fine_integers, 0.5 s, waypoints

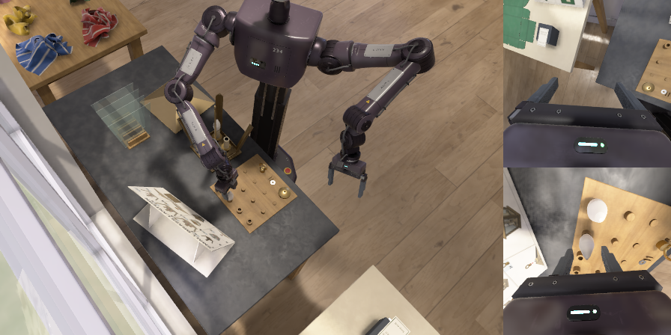R 481 -5 84, 3 18 -98, -98 19 0, 53. L 450 425 397, 41 22 -88, -27 -90 -35, 110. Base. Camera 1204 238 1725, -47 -10 -88, -33 94 7
48132,-521,8441,-19080,23063,1845,5318,44983,42522,39714,-27474,4845,-5485,11000,0,0,0

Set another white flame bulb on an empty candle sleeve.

48170,-512,5210,-19031,23018,1807,1318,44985,42542,39706,-27476,4847,-5481,11000,10,9,0
